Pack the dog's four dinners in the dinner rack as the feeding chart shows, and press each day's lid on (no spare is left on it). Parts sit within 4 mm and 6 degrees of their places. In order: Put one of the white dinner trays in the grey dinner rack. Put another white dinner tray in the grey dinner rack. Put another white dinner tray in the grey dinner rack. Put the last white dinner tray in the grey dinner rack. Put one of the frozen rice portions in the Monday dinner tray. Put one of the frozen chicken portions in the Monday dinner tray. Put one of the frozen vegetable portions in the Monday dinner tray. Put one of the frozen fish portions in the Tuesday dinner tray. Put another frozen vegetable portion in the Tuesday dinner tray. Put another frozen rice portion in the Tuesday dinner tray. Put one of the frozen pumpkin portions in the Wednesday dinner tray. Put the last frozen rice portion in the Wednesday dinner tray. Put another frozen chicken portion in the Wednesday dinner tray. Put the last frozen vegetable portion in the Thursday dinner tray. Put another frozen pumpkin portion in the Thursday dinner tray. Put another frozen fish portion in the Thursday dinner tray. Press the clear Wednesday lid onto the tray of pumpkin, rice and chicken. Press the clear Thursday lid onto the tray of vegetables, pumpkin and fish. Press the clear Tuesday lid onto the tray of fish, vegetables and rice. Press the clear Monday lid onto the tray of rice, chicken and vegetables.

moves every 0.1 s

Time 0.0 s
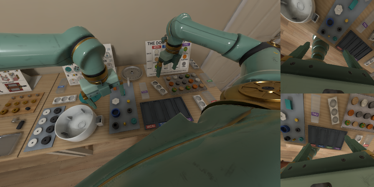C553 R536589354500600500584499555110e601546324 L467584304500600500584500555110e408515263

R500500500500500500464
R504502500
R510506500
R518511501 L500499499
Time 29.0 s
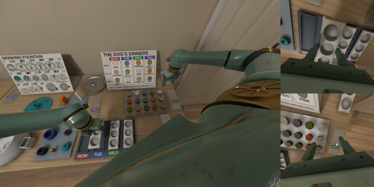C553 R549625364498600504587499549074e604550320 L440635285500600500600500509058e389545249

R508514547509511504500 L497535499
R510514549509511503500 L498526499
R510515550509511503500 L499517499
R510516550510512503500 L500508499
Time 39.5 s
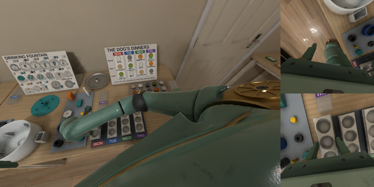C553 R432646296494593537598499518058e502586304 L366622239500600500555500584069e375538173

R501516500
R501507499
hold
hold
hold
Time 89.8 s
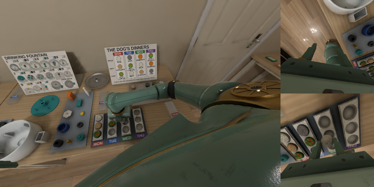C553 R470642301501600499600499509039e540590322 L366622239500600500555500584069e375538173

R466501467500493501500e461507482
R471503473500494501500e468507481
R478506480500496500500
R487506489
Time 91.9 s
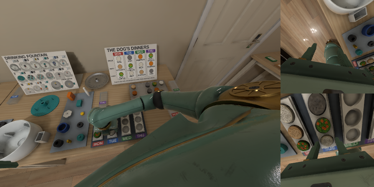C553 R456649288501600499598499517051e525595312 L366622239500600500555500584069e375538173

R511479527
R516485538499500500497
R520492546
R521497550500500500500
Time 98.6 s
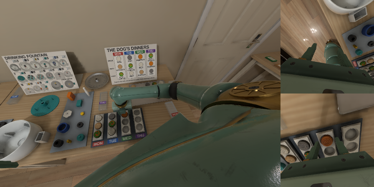C553 R474648318501600499598500518052e545591322 L366622239500600500555500584069e375538173

R520480520500496500500
R529485531500494500500
R536492537499491500500
R539497539499490500504
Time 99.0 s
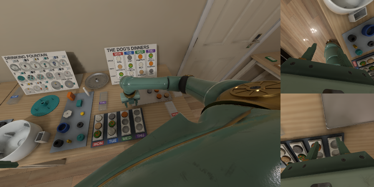C553 R485642329500600499596500526056e557585327 L366622239500600500555500584069e375538173

R540499539500491500500
R538500538500491499500
R536499538500491499500
R536499537501491500500
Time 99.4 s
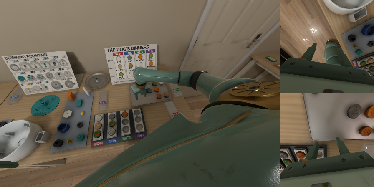C553 R503642348501600499591500541056e570580328 L366622239500600500555500584069e375538173

R537500537501491500503
R537500537500490500500e518493497
R537500538500490500494
R538500538501491500500
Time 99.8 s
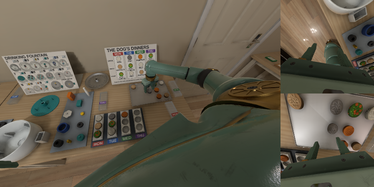C553 R518642365501600499584500554053e578576327 L366622239500600500555500584069e375538173

R538500538501491500500
R539500538500491500500
R539501537500491500500
R538502536501491500500
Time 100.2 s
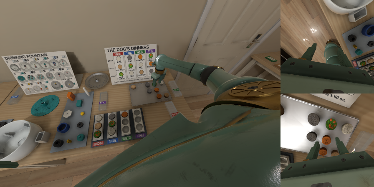C553 R535643381500600498576501565053e581573328 L366622239500600500555500584069e375538173

R534504535501491500500
R528507530501492500500
R520509522501494500500
R511508513
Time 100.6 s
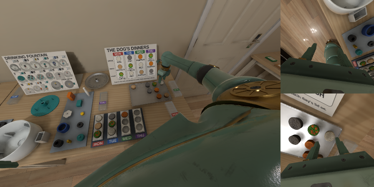C553 R546646392500600499569501572053e576573330 L366622239500600500555500584069e375538173

R505506505
R501503501
R500501500
hold
hold
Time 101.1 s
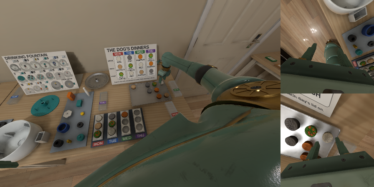C553 R547647393500600499569500572053e575573330 L366622239500600500555500584069e375538173

R501507501
R501515502501500499500
R500516502
R500512500
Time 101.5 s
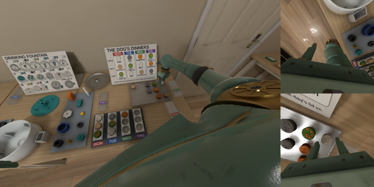C553 R547652394501600500569499572053e572575330 L366622239500600500555500584069e375538173

R500508499
R500505499
hold
R501500500
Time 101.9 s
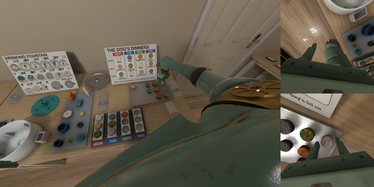C553 R547655394501600500569499572053e570576330 L366622239500600500555500584069e375538173

R501499500500500500482
hold
hold
hold
R500498500
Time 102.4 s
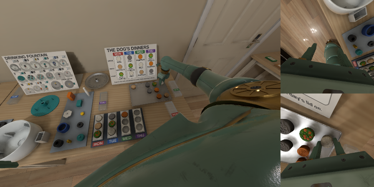C553 R547655394501600500569499572039e570576330 L366622239500600500555500584069e375538173

R500492500
R499484499
R494476493500502501500
R487472484500504501500
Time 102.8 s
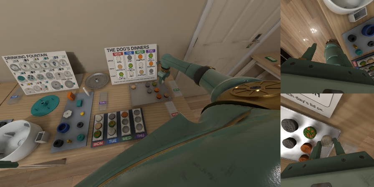C553 R546649393501600501570499571039e575574330 L366622239500600500555500584069e375538173

R478478471499505500500
R469486462499507500500
R466494457499508500500
R466498456499509500500
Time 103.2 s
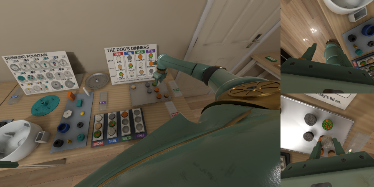C553 R534642378501600501577498564039e583573327 L366622239500600500555500584069e375538173

R467500457499509500500
R467500458499509501500
R467500459499508501500
R465500459499508500500
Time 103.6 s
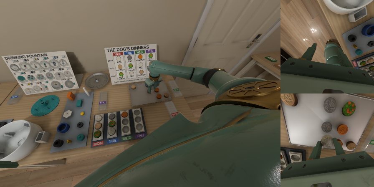C553 R521642361501600501584499554039e583575326 L366622239500600500555500584069e375538173

R464499457499509500500
R463498457499509500500
R465499457499508501500
R466499458499508501500
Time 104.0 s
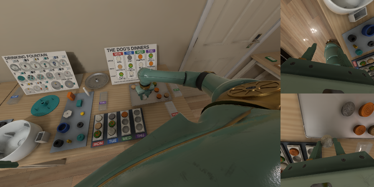C553 R505641342501600500590499543039e575580326 L366622239500600500555500584069e375538173

R467499458499509500500
R466500459500509500500
R465500458500508500500
R466500457500508500500
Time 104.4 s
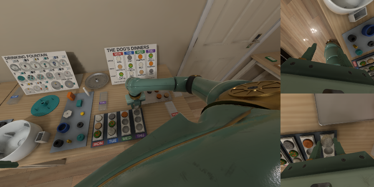C553 R491641324501600500595499531039e563585326 L366622239500600500555500584069e375538173

R467500459500508500500
R470502462499508501500
R476505469499506501500
R482507476500504500500
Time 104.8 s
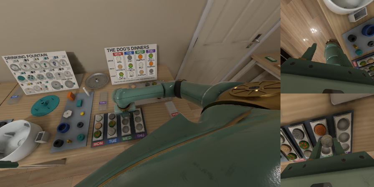C553 R478643308501600499598500520039e549590323 L366622239500600500555500584069e375538173

R490507486500503500500
R496506493
hold
hold
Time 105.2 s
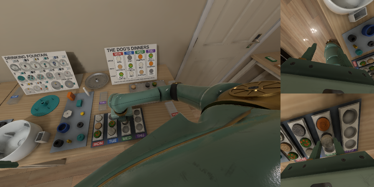C553 R475645304501600499598499517039e546592321 L366622239500600500555500584069e375538173

hold
hold
R500504500
R500508500
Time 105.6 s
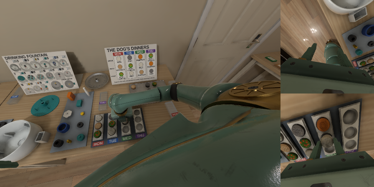C553 R475646304501600499598499517039e546592321 L366622239500600500555500584069e375538173

R500511499
R500512499e501508493
R500512500
R500509501500500500514
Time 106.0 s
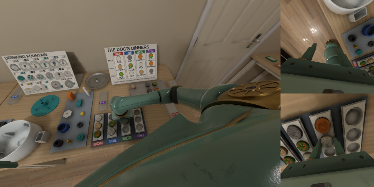C553 R475651304501600499598499517040e546595318 L366622239500600500555500584069e375538173

R500504500500500500512
hold
R500500500
R500499500
R500492500
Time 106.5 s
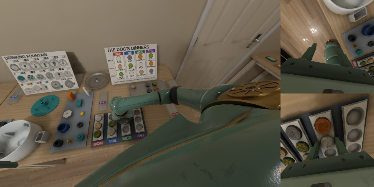C553 R475652304501600499598499518051e546595318 L366622239500600500555500584069e375538173

R502484502500501500500
R512479509500503500505
R524478517500505500500
R535484524499507500497
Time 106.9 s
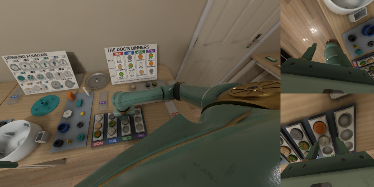C553 R478645307501600499599499515056e551591322 L366622239500600500555500584069e375538173

R542492529500509500500
R546497532500510500500
R547500532500511499500
R546500532500510499500e544483497
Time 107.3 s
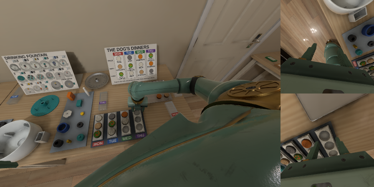C553 R496642319500600499600500501053e571583325 L366622239500600500555500584069e375538173

R545500532500510499500e541483495
R544500532500510500500
R543500532500511500500
R544501531500511500500
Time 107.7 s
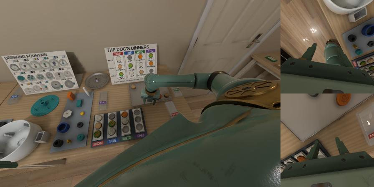C553 R517642335500600499599499484053e588575323 L366622239500600500555500584069e375538173

R546502531500510500500
R547501531500510499500
R546500530500510499500
R544501530501510500500
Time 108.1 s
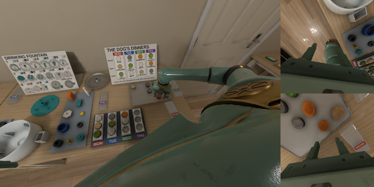C553 R537642349501600498595499469053e599565320 L366622239500600500555500584069e375538173

R541503528501510500500
R535506523500508500500
R526508517500506500500
R516508511
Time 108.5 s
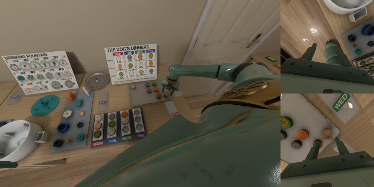C553 R552645359500600498590499457053e603560318 L366622239500600500555500584069e375538173

R507507505
hold
R500501500
hold
hold
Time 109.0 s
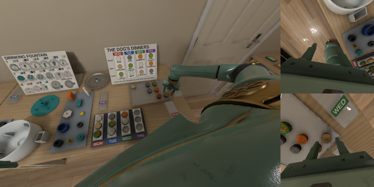C553 R553647360500600499590499457053e603561318 L366622239500600500555500584069e375538173

R500507499
R499514499501500499500
R499515500
R500512500
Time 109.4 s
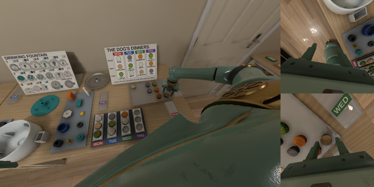C553 R553651360501600500590499457053e601564318 L366622239500600500555500584069e375538173

R501509500
R500505499
R500502500
hold
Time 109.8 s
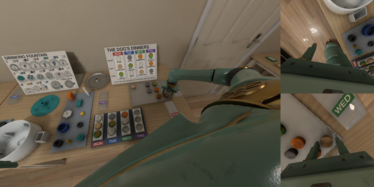C553 R553654360501600500590499457053e601566318 L366622239500600500555500584069e375538173

R500500500
R500499500500500500482
hold
hold
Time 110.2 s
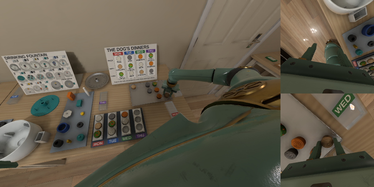C553 R553654360501600500590499457040e601566318 L366622239500600500555500584069e375538173

hold
R500499499
R500492499
R499484499
R493476494500498500500
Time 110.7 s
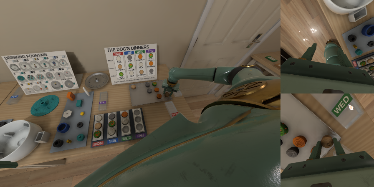C553 R553651360501600500590499457039e602564318 L366622239500600500555500584069e375538173

R485472486500496500500
R474477476499494500500
R465486469499492500500
R460494465499491501500
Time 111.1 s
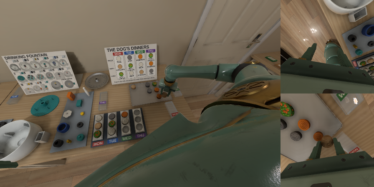C553 R543642351501600500594499465039e602562319 L366622239500600500555500584069e375538173

R459498465500490501500
R460500464500490500500
R461500464499491500500
R461499465499491500500
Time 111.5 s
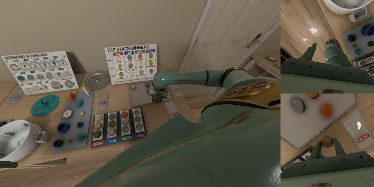C553 R526641335501600500598499478039e595570321 L366622239500600500555500584069e375538173

R460499464500491500500
R459499464500490500500
R459499464499490501500
R459499465499491501500
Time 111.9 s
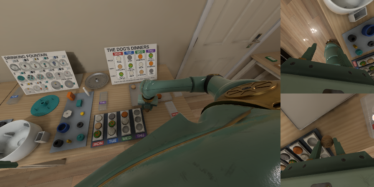C553 R508641320501600499600499493039e581581323 L366622239500600500555500584069e375538173

R460499465500491500500
R461500465500491500500
R461501465500491501500
R462503465500491501500e456518491
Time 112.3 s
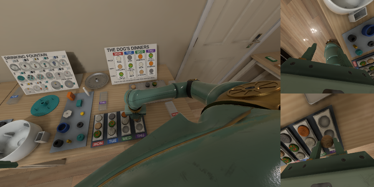C553 R491641305501600499600499506039e562589323 L366622239500600500555500584069e375538173

R464503467500491500500e458516489
R471505473500493500500
R478506480500495501500
R488506488499497501500
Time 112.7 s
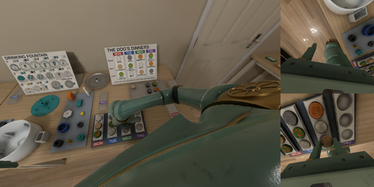C553 R479644293501600500599499517039e547595318 L366622239500600500555500584069e375538173

R496505494
hold
hold
R500500500
hold
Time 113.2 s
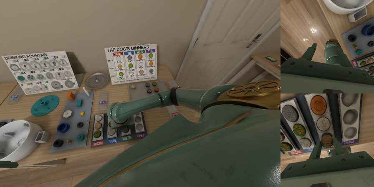C553 R477645292500600499598500518039e545596317 L366622239500600500555500584069e375538173

hold
R500503500
R500508500
R500511500
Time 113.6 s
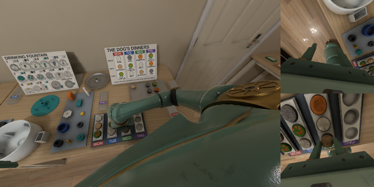C553 R477647292500600499598500518039e546596316 L366622239500600500555500584069e375538173

R501512500
R501510500
R501508501500500500515
R500504500500500500512
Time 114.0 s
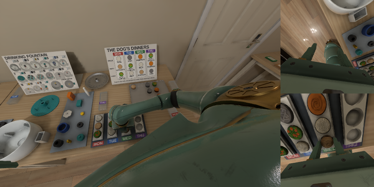C553 R477652292501600499598500518039e546598315 L366622239500600500555500584069e375538173

hold
hold
R501498500
R501492501
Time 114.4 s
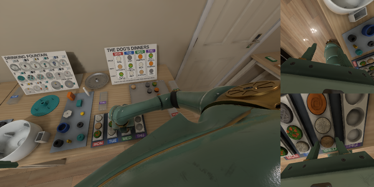C553 R477652292501600499598500518051e546598314 L366622239500600500555500584069e375538173

R502485504500501500500
R509480515500502500505
R516479527500504500500
R522485538500506500500
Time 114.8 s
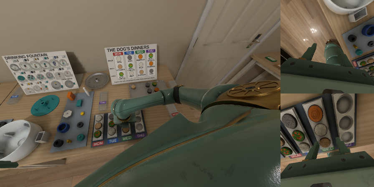C553 R481644298500600499599500515056e551593320 L366622239500600500555500584069e375538173

R526493545499507499497e532486511
R528497548500507499500
R528499549500507500500
R527500550500508500500
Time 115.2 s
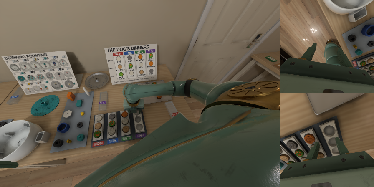C553 R492642318500600498600500504053e564587324 L366622239500600500555500584069e375538173

R527500550500508500500
R527501550501508500500
R527502551501508500500
R528501550501507500500
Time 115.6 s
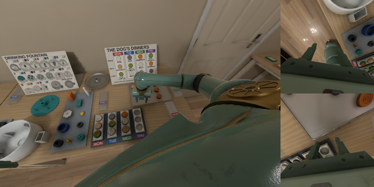C553 R503643340500600498600500492053e574581326 L366622239500600500555500584069e375538173

R528500550500507500500
R528500549500508499500
R528499549501508499500
R528499549501508500500
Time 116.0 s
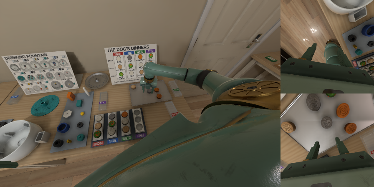C553 R515643362501600498598499481053e577577327 L366622239500600500555500584069e375538173

R528500549501508500500
R528501548501507500500
R527503545501507500500
R522507536501506500500
